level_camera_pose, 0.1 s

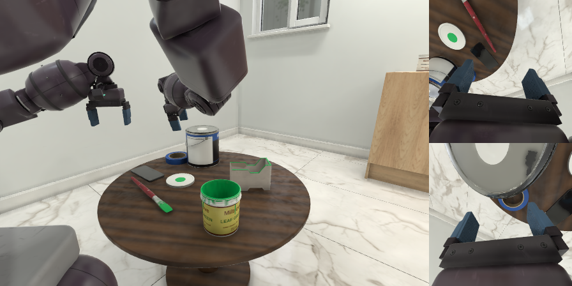R -158 210 976, 18 96 21, -18 24 -95, 94. L -341 144 712, 1 100 0, -100 1 -4, 94. Camera 816, -1 30 95, 100 2 0
R460553494518596521482524405094 L415536428501600500400501496094

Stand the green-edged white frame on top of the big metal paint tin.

R461560494519596520481524405094
